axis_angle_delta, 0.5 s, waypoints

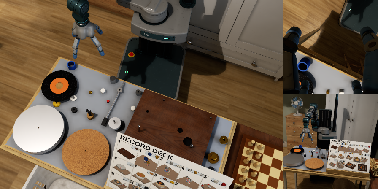R 321 -282 875, 0 0 -100, 43 90 0, 160, tips 0 -93 158, 93 0 158, 0 93 158, -93 0 158. Base. Camera 1124 151 2053, -44 -8 -89, -21 98 1

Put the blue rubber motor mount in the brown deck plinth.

position: 0.0 0.0 0.0; thumb: 0.0 0.0 0.0; index: 0.0 0.0 0.0; middle: 0.0 0.0 0.0; ring: 0.0 0.0 0.0
base: 6.1 -0.2 -4.5
